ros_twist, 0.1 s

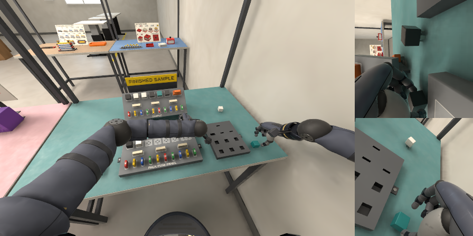R 468 -404 72, 0 0 -100, 100 6 0, 25, tips 15 19 124, 15 75 125, 7 43 74, -10 40 66, -22 39 60. L 596 -11 19, 25 65 -72, -94 35 0, 19, tips 15 -23 124, 15 -70 125, 6 -43 74, -10 -40 66, -21 -39 60. Base. Head 0 45. Camera 132 0 555, 71 0 -71, 0 -100 0

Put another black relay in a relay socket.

right_twist: {linear: {x: 0.000, y: 0.000, z: 0.000}, angular: {x: 0.00, y: 0.00, z: 0.00}}
right_gripper: {position: 0.025}
right_thumb: {thumb_x: 0.000, thumb_y: 0.000, thumb_z: 0.000}
right_index: {index_x: 0.000, index_y: 0.000, index_z: 0.000}
right_middle: {middle_x: 0.000, middle_y: 0.000, middle_z: 0.000}
right_ring: {ring_x: 0.000, ring_y: 0.000, ring_z: 0.000}
right_little: {little_x: 0.000, little_y: 0.000, little_z: 0.000}
left_twist: {linear: {x: 0.000, y: 0.000, z: 0.000}, angular: {x: 0.00, y: 0.00, z: 0.00}}
left_gripper: {position: 0.014}
left_thumb: {thumb_x: 0.000, thumb_y: 0.000, thumb_z: 0.000}
left_index: {index_x: 0.001, index_y: 0.017, index_z: 0.000}
left_middle: {middle_x: 0.000, middle_y: 0.000, middle_z: 0.000}
left_ring: {ring_x: 0.000, ring_y: 0.000, ring_z: 0.000}
left_little: {little_x: 0.000, little_y: 0.000, little_z: 0.000}
cmd_vel: {linear: {x: 0.000, y: 0.000}, angular: {z: 0.00}}
head: {pan: 0.00, tilt: 0.00}
